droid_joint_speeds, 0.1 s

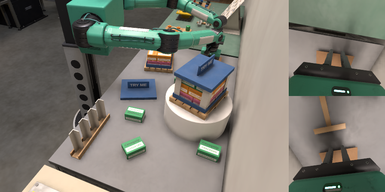R joints 89 0 -104 53 -82 77 -27, 713 47 34, 0 1 -100, -98 18 0, 26. L joints 86 29 -96 63 90 -82 -66, 749 241 38, 0 0 -100, 98 -18 0, 26. Torso joints 588. Base. Camera 557 -1145 778, -15 74 -66, 98 21 0

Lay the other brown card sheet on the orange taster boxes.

[-0.07, -0.03, -0.02, -0.05, -0.03, -0.05, -0.01, 0.76, -0.07, -0.01, 0.00, -0.02, -0.04, 0.07, 0.00, 0.76, 0.000, 0.000, 0.000, 0.00]
